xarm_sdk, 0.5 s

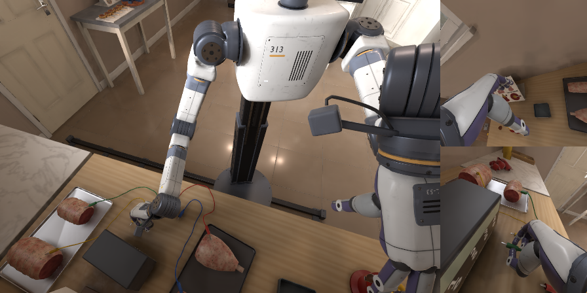R 416 -523 34, 26 -18 -95, -57 -82 0, 1, tips 18 34 107, 18 56 108, 6 44 66, -10 42 59, -22 40 54. L 623 -51 540, 0 0 -100, -100 0 0, 96, tips 15 12 123, 21 -106 124, 4 -106 125, -13 -107 122, -28 -104 102. Base. Camera 669 -250 848, -61 6 -79, 8 100 1
right.set_servo_cartesian([415.9, -522.7, 34.3, 179.9, -18.6, -34.4])
right.set_gripper_position(13)
right.move_thumb(17.7, 33.8, 106.6)
right.move_index(18.5, 56.3, 108.1)
right.move_middle(6.0, 44.2, 66.4)
right.move_ring(-9.6, 41.7, 59.4)
right.move_little(-21.5, 40.1, 54.2)
left.set_servo_cartesian([623.3, -50.5, 540.2, 180.0, 0.0, -90.0])
left.set_gripper_position(850)
left.move_thumb(15.0, 12.0, 123.1)
left.move_index(21.1, -105.6, 124.2)
left.move_middle(4.0, -106.2, 125.3)
left.move_ring(-12.6, -106.9, 121.5)
left.move_little(-28.2, -104.4, 102.2)
base.move(0.0, 0.0, 0.0)

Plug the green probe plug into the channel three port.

right.set_servo_cartesian([446.5, -540.9, 33.9, 180.1, -18.5, -33.4])
right.set_gripper_position(4)
right.move_thumb(18.3, 37.1, 105.2)
right.move_index(18.9, 54.0, 106.9)
right.move_middle(6.0, 43.8, 66.8)
right.move_ring(-9.7, 41.4, 59.3)
right.move_little(-21.3, 40.1, 54.4)
left.set_servo_cartesian([622.9, -50.6, 540.3, 180.0, 0.0, -90.0])
